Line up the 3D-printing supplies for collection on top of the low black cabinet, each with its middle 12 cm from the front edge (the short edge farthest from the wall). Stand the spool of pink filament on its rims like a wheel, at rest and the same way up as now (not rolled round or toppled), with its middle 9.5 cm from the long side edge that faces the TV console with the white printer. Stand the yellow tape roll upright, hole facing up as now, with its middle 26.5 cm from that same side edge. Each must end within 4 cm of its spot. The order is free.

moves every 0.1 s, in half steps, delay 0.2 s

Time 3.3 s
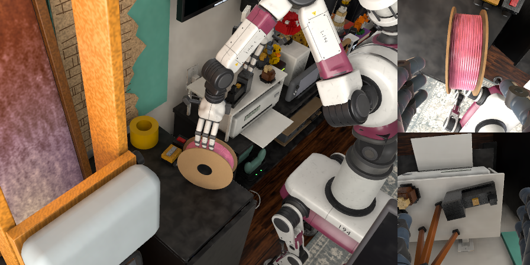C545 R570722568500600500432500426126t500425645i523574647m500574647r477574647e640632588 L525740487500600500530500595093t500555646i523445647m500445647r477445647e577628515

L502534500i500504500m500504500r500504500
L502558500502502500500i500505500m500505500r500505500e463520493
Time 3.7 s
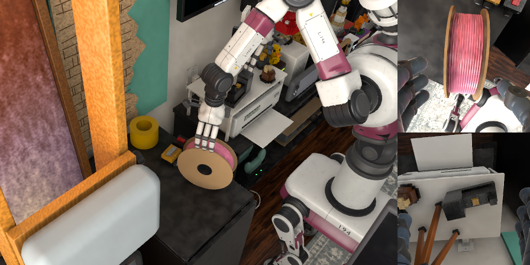C545 R570722568500600500432500426126t500425645i523574647m500574647r477574647e640632588 L526745487500600500531500595084t500551645i523449647m500449647r477449647e575629515

L500572500500500502500t500498500i500505500m500505500r500505500
L502552500t500497500i500505500m500505500r500505500
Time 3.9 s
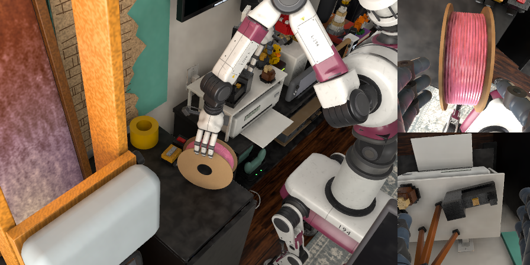C545 R570722568500600500432500426126t500425645i523574647m500574647r477574647e640632588 L525754487500600501531499595080t500550645i523453646m500453646r477453646e569633513

L500534500t500496500i500505500m500505500r500505500
L500516500t500496500i500505500m500505500r500505500
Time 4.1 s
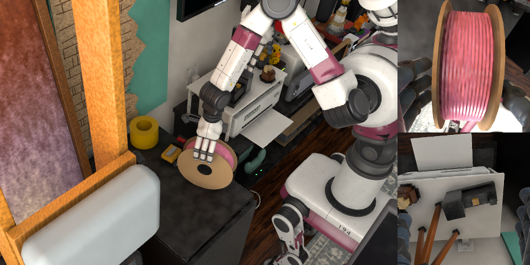C545 R570722568500600500432500426126t500425645i523574647m500574647r477574647e640632588 L526761487500600500532500595077t500550645i523455647m500455647r477455647e564636512

Lt500496500i500505500m500505500r500505500
Lt500496500i500505500m500505500r500505500
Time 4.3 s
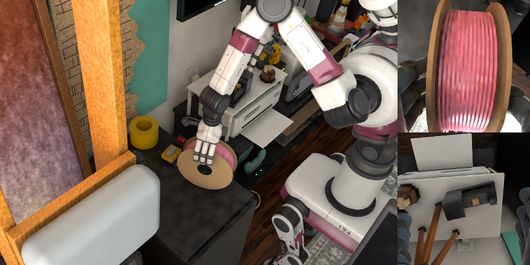C545 R570722568500600500432500426126t500425645i523574647m500574647r477574647e640632588 L526764487500600500532500595073t500548645i523458647m500458647r477458647e561638510

Lt500495500i500505500m500505500r500505500
Lt500495500i500505500m500505500r500505500
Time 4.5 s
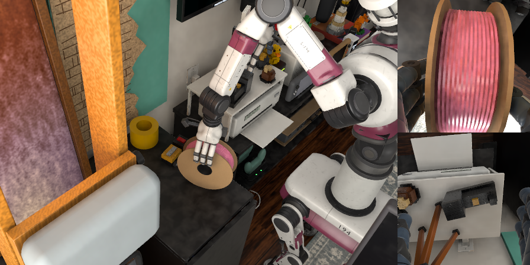C545 R570722568500600500432500426126t500425645i523574647m500574647r477574647e640632588 L526764487500600500531500595068t500546645i523461647m500461647r477461647e560638510

Lt500495500i500505500m500505500r500505500
Lt500499500i500501500m500501500r500501500
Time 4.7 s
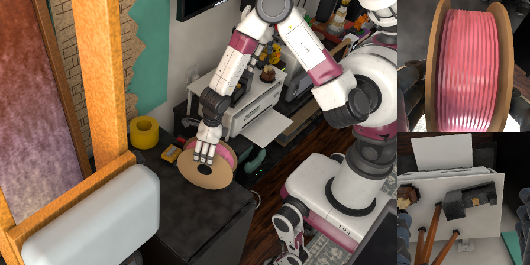C545 R570722568500600500432500426126t500425645i523574647m500574647r477574647e640632588 L526764487499600500531500595063t500544645i523463647m500463647r477463647e560638510

Lt500487498i500506499m500506499r500506499
Lt500475495i500512498m500512498r500512498
Lt500468492i500516497m500516497r500516497
Li500516497m500516497r500516497
Lt500469492i500519497m500519497r500519497
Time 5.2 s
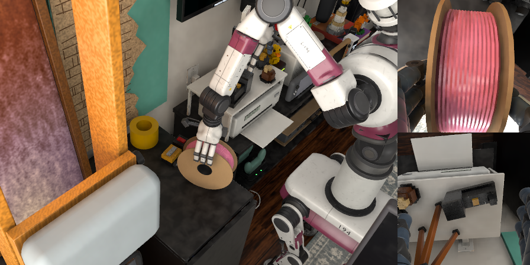C545 R570722568500600500432500426126t500425645i523574647m500574647r477574647e640632588 L526764487500600500531500595059t500541645i523464647m500464647r477464647e560638510

Li500519496m500519496r500519496
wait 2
L500490498
L500478496
L503462490500508500500
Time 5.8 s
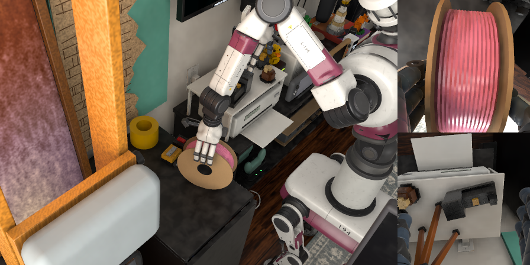C545 R570722568500600500432500426126t500425645i523574647m500574647r477574647e640632588 L526764487500600500531500595058t500540644i523465647m500465647r477465647e560638510

L510452481500518500500
L513462473500526500500
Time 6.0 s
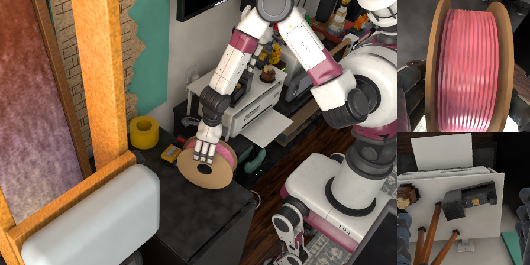C545 R570722568500600500432500426126t500425645i523574647m500574647r477574647e640632588 L526762487500600500532500595058t500540645i523465647m500465647r477465647e561637510

L512476471500534500500e505474472
L511490473500536500500
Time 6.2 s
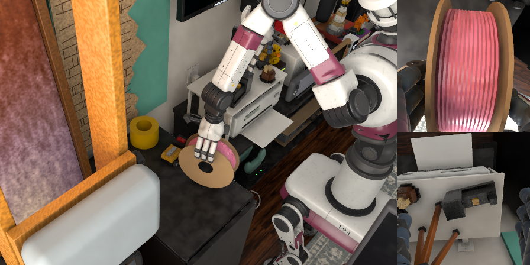C545 R570722568500600500432500426126t500425645i523574647m500574647r477574647e640632588 L527758485499600500540500592058t500540644i523465647m500465647r477465647e563634509

L511494475500534500500
L510498481500528498500
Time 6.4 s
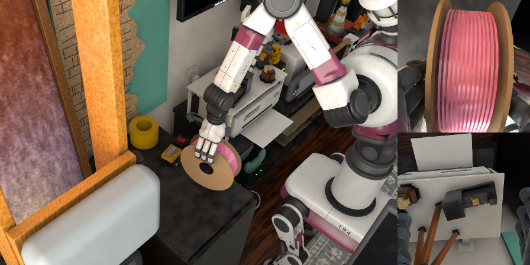C545 R570722568500600500432500426126t500425645i523574647m500574647r477574647e640632588 L528757482499600501551500586058t500540644i523465647m500465647r477465647e564631505

L506496487500520498500
L503496492498510500500
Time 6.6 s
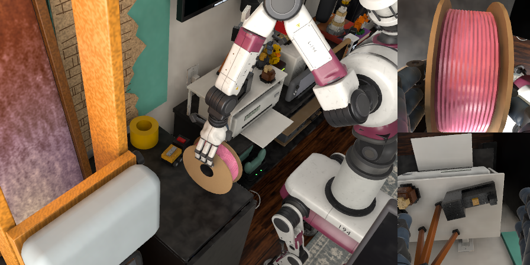C545 R570722568500600500432500426126t500425645i523574647m500574647r477574647e640632588 L529757479499600501561500579058t500540645i523465647m500465647r477465647e562629501

hold
L502494500500500500500
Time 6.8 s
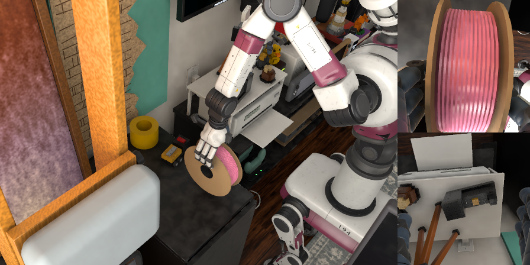C545 R570722568500600500432500426126t500425645i523574647m500574647r477574647e640632588 L530757478500600501566499575058t500540645i523465647m500465647r477465647e561629498

hold
hold
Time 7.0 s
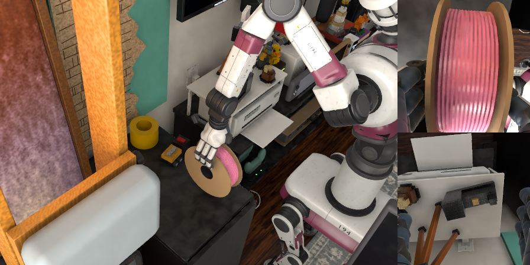C545 R570722568500600500432500426126t500425645i523574647m500574647r477574647e640632588 L530757478500600500566500575058t500540645i523465647m500465647r477465647e561629498

L502504500
L502516500
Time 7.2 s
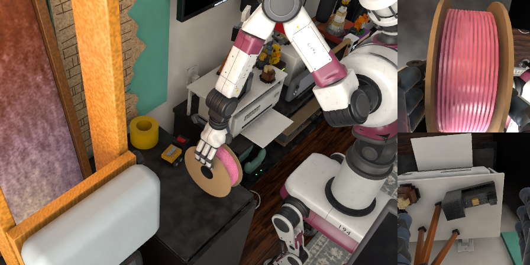C545 R570722568500600500432500426126t500425645i523574647m500574647r477574647e640632588 L530757478500600501566500575058t500540645i523465647m500465647r477465647e561629498

L500524498
L500524500
